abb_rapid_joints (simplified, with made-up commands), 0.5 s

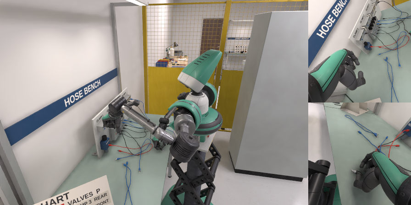R joints 62 36 -101 117 62 -35 22, 234 73 10, -35 14 -93, 38 93 0, 10, tips 18 29 106, 17 65 108, 7 44 74, -10 41 66, -21 39 59. L joints 86 118 -57 111 120 -82 -26, 291 479 386, 0 0 -100, -91 42 0, 10, tips 17 -29 106, 18 -65 108, 6 -44 74, -10 -40 66, -21 -39 59. Torso joints 338. Base. Camera -275 1049 886, 46 -79 -40, -87 -50 -1
T_ROB_R: MoveAbsJ [61.7,36.3,-101.0,116.7,62.3,-35.2,21.7], v10, fine, tool0;
T_ROB_R: g_MoveTo 10.2;
T_ROB_R: Set_thumb [17.5,29.2,106.5];
T_ROB_R: Set_index [17.5,65.2,107.6];
T_ROB_R: Set_middle [6.6,43.8,73.9];
T_ROB_R: Set_ring [-10.1,40.6,66.3];
T_ROB_R: Set_little [-21.0,39.3,59.2];
T_ROB_L: MoveAbsJ [86.2,117.8,-56.9,110.8,120.2,-81.6,-25.8], v10, fine, tool0;
T_ROB_L: g_MoveTo 10.4;
T_ROB_L: Set_thumb [17.2,-29.3,106.1];
T_ROB_L: Set_index [17.8,-65.5,107.5];
T_ROB_L: Set_middle [5.8,-43.8,74.4];
T_ROB_L: Set_ring [-9.7,-40.3,66.2];
T_ROB_L: Set_little [-21.3,-38.9,59.3];
Set_torso [338.0];
Set_base [0.0,0.0,0.0];

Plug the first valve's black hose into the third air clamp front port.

T_ROB_R: MoveAbsJ [59.6,36.0,-101.6,115.0,59.9,-33.4,21.7], v40, fine, tool0;
T_ROB_R: g_MoveTo 9.9;
T_ROB_R: Set_thumb [16.9,29.0,106.6];
T_ROB_R: Set_index [17.4,65.0,107.5];
T_ROB_R: Set_middle [6.6,43.9,73.5];
T_ROB_R: Set_ring [-10.1,40.6,66.4];
T_ROB_R: Set_little [-21.4,39.3,58.4];
T_ROB_L: MoveAbsJ [86.2,117.8,-56.9,110.7,120.2,-81.5,-25.9], v10, fine, tool0;
T_ROB_L: Set_thumb [17.4,-28.5,106.1];
T_ROB_L: Set_index [17.6,-65.6,107.4];
T_ROB_L: Set_middle [5.7,-44.0,74.5];
T_ROB_L: Set_ring [-9.7,-40.2,65.9];
T_ROB_L: Set_little [-21.1,-38.8,59.0];
Set_base [0.1,0.0,0.0];
